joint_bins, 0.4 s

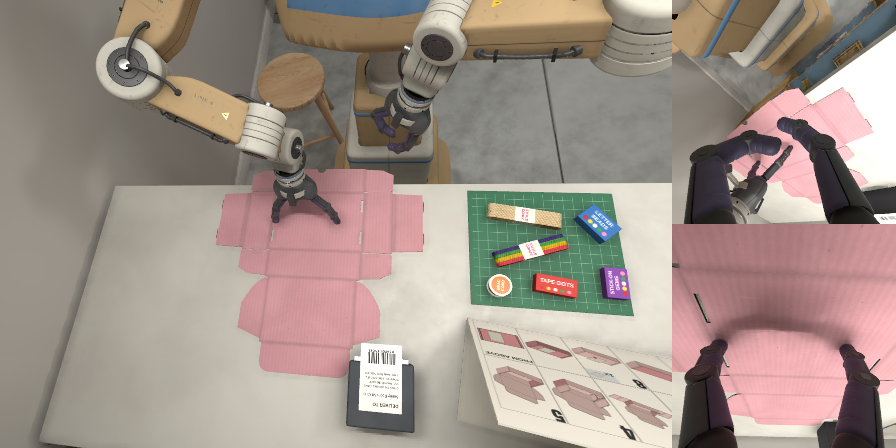R joints 76 24 -109 101 -63 -32 74, 383 -189 816, 26 0 -97, -1 100 0, 126, tips 0 -75 146, 0 75 146. L joints 92 4 -102 117 -65 -9 72, 255 11 932, -1 -24 -97, 63 75 -19, 0, tips 0 0 146, 0 -11 108. Torso joints 554. Base. Camera 659 20 1573, -33 -16 -93, -8 99 -15

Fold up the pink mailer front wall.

128 128 128 128 128 128 128 240 128 128 128 128 127 128 109 125 124 131 131 93 183 0 128 128 128 128 128 128 128 128 128 128
